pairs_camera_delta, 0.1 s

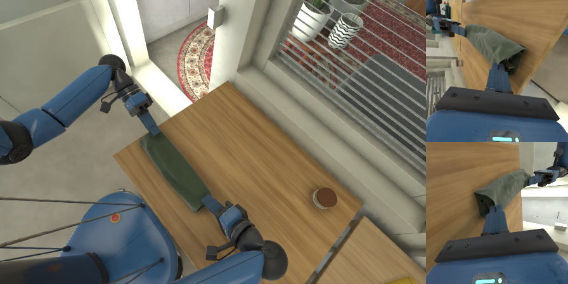R -13 169 617, -60 -36 71, -24 -77 -59, 2. L -190 -36 698, 49 83 26, -52 4 85, 2. Base. Camera 679, 9 -43 -90

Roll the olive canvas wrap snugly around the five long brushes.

R: position x=-5 y=+5 z=-2 rotation rx=+0.2 ry=+0.4 rz=-0.2 grip=+1 | L: position x=-6 y=+3 z=-3 rotation rx=+0.9 ry=+1.5 rz=+0.5 grip=-1
